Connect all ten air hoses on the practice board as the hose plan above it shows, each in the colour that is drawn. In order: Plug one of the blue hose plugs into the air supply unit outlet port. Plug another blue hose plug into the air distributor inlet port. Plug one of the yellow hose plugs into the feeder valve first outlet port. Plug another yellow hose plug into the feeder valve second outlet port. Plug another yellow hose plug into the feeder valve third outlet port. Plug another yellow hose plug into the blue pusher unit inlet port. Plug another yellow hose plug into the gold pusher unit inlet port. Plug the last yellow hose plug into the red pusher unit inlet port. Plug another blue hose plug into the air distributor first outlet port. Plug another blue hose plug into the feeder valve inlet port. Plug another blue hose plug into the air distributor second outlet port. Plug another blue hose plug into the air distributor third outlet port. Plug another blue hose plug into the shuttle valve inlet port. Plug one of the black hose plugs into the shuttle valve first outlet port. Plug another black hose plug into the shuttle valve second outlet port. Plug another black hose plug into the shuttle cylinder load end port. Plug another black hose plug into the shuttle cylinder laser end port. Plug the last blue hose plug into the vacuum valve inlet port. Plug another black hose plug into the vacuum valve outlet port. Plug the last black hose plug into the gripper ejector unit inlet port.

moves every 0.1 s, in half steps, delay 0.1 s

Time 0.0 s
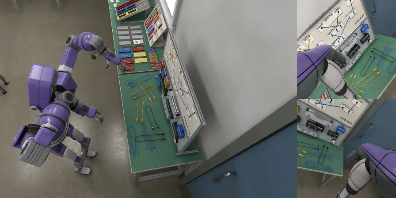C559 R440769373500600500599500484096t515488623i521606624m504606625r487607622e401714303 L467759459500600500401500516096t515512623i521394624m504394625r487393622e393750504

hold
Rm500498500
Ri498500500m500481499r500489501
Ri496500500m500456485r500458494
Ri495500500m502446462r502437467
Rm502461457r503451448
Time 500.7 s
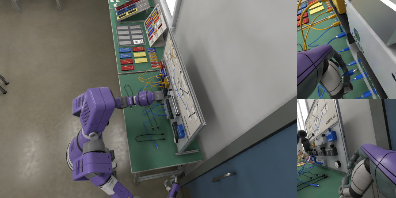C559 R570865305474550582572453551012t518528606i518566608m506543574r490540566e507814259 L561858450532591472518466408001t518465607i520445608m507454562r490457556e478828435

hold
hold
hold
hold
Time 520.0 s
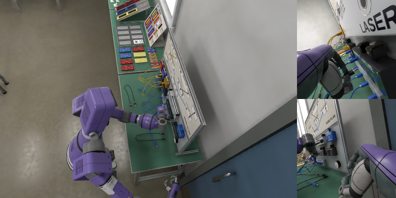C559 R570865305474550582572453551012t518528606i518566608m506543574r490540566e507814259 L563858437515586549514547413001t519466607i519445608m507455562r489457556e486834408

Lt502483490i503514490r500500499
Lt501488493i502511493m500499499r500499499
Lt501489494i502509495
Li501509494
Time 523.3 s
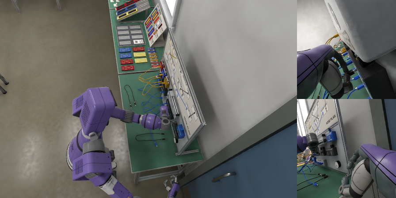C559 R569865305474550582572453552012t518528606i518566608m506543574r490540566e507814259 L567857438513586549513547413000t518465607i520444609m507455562r489457556e490830406

Lt503478485i504521484
Lt504476483i506522482
Li505522482
hold
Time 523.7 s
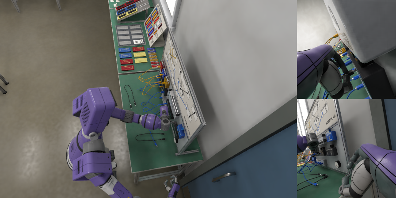C559 R570865305474550582572453551012t518528606i518566608m506543574r490540566e507814259 L568857437513586549513547413000t518465607i519444609m507455562r489457556e491830406

hold
L504500501
L507498501
L510498504
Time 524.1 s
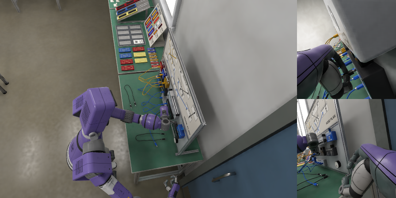C559 R569865305474550582572453551012t518528606i518566608m506543574r490540566e507814259 L568857437513586549513547413000t518464607i519444609m507455562r489457556e491830406

L511500502
L511498502
L513498504
L516498504
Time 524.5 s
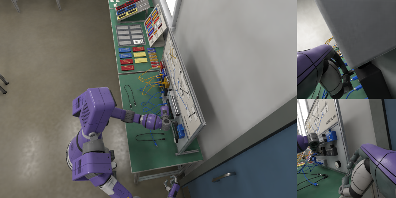C559 R569865305474550582572453551012t518528606i518566608m506543574r490540566e507814259 L569857438513586549513547413000t518464607i519444609m507455562r489457556e492829406

L516498504
L516498504
L517498505
Lt504477484
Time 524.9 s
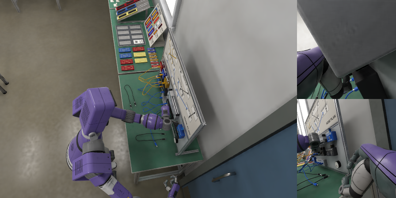C559 R569865305474550582572453551012t518528606i518566608m506543574r490540566e507814259 L570857438512586549513547413000t517464607i518444609m507455562r489457556e493827405

L516500504
hold
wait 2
L511500502
L507500501
